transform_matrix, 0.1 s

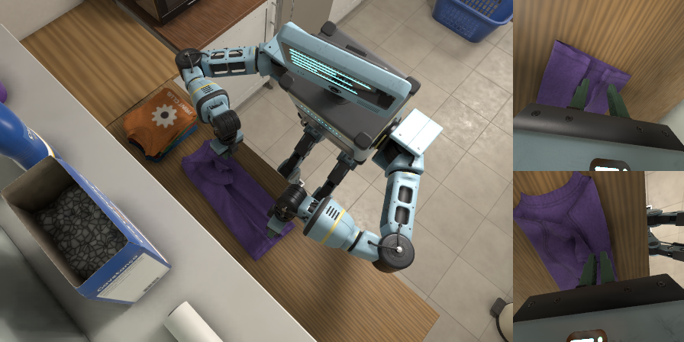R 396 -207 968, 7 0 -100, -99 9 -7, 8. L 483 108 969, 28 0 -96, 95 17 28, 34. Base. Camera 739 241 2134, -29 -26 -92, -69 72 2
right matrix: -0.092 -0.993 0.072 0.396 -0.996 0.092 -0.003 -0.207 -0.004 -0.072 -0.997 0.968; gripper: 0.008
left matrix: -0.166 0.945 0.280 0.483 0.985 0.174 -0.002 0.108 -0.050 0.276 -0.960 0.969; gripper: 0.034
base: 0.000 0.000 0.000

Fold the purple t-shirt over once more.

right matrix: -0.074 -0.995 0.071 0.398 -0.997 0.074 -0.006 -0.206 0.000 -0.071 -0.997 0.969; gripper: 0.009
left matrix: -0.175 0.944 0.279 0.482 0.983 0.183 -0.003 0.109 -0.054 0.274 -0.960 0.969
